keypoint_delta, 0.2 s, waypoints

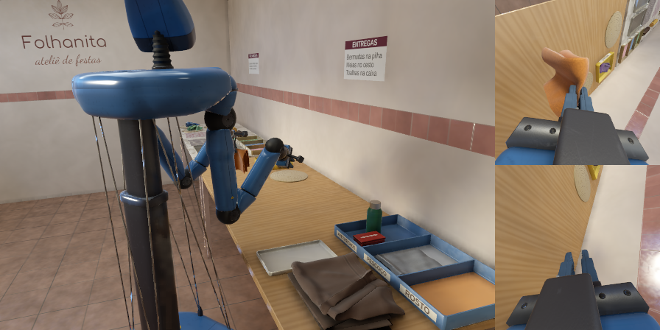R 182 444 1553, 37 53 76, 24 -85 48, 18. L -87 441 1846, 17 70 70, 17 -72 67, 9. Base. Camera 720, -1 28 96, 100 4 0

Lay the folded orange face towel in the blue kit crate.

R500500498499499501499499501 L500499498499503498500497504 B478478435
